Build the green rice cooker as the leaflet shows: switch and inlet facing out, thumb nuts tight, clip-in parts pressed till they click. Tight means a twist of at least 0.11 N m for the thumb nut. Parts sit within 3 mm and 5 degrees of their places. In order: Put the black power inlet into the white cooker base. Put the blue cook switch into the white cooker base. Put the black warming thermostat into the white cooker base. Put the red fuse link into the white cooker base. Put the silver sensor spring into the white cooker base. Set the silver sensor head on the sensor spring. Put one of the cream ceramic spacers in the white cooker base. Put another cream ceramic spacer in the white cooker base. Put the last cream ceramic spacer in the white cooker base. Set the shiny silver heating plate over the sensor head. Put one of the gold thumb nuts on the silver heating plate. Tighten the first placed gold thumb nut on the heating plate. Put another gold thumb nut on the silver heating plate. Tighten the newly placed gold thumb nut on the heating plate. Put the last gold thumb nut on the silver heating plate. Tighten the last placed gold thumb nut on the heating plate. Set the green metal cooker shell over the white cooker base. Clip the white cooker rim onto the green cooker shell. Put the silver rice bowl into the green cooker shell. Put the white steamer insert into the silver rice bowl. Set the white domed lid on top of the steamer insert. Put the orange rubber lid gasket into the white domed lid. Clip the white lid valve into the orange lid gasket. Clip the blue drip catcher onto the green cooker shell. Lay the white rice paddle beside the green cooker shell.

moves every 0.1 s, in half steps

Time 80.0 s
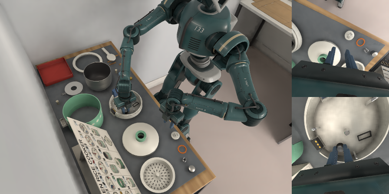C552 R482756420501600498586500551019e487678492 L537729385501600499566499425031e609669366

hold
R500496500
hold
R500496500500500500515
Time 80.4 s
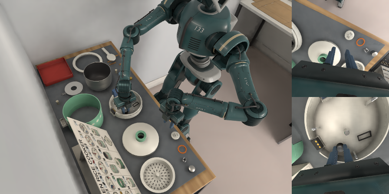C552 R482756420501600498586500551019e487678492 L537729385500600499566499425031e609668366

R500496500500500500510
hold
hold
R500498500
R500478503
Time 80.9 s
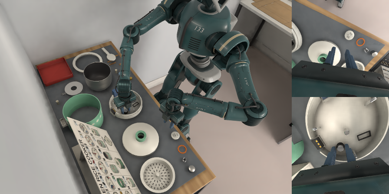C552 R482755420501600498586500551029e487678492 L537729385500600499566499425031e609668366

R499458510500502500500
R491448536500512500500
R488452565500524500500
R482456595500534500500e438464595
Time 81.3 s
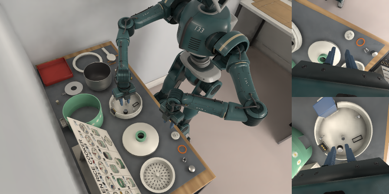C552 R480745430500600498591501541029e480672500 L537729385500600499566499425031e609668365

R480460612501538499500e441462612
R476464622501542499500e450464618
R477468624501542499500e462470623
R477470624501542499500e474476621
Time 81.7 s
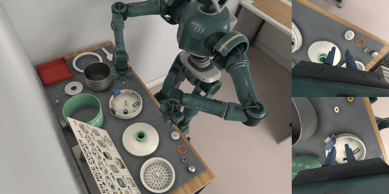C552 R476737454500600497599501513029e470665524 L537729385500600499566499425031e609669365

R476472622501544499500e484478622 Le503500500
R474474618501542499500e494478620
R478478611501538499500
R483478594501532499500
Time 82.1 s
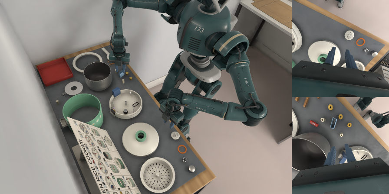C552 R471732478499600497599500484029e469661549 L537729385500600499566499425031e609669366

R487484575501526499500
R493492543503516500500
R496498516
hold
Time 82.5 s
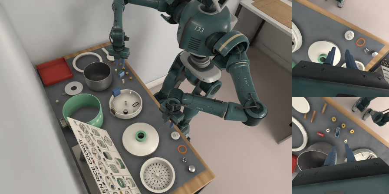C552 R470730486499600498597500475029e470660559 L537729385500600499566499425031e609669366

hold
B500500501
B499500510
B499500526
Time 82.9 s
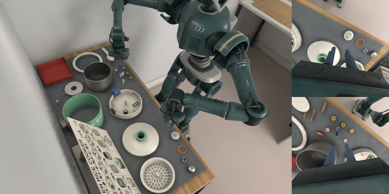C552 R470730484499600498597500477029e470660558 L539729384501600499568499426031e610669366

B499500544
B498500557
B498500565
B497500566
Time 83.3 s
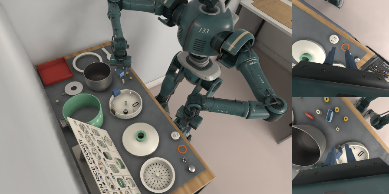C552 R475730465500600498600500493029e463660540 L559729378501600499579499439031e631669371

B498501562
B498501550
B499500535
B499500516
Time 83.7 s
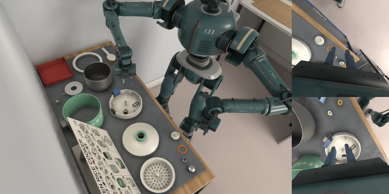C552 R481730451500600499600500507029e459660522 L576729376500600500586499450031e650669380

hold
hold
hold
hold
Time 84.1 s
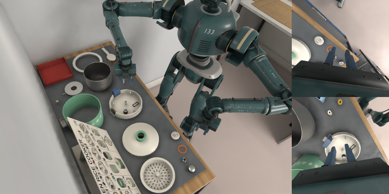C552 R481730451500600498600500506029e459660521 L576729376501600500586499449031e651669380

R492498512496518496497 L487514479497504503504
R484496526491538492507 L472528454492508506500
R476496538490554488500 L458542433488514510500
R474494542490562485500 L448550421483516512500
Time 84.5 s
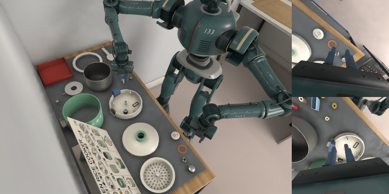C552 R477729456505600492597494478026e458661530 L569735366495600494582500443031e647671379

R472494545489568482500 L446560414483516512500
R472494545492568479500 L449562420485516510500
R469494545494568478500 L463562440488512507500
R472494545495566476500 L478556463490508505500e474518498
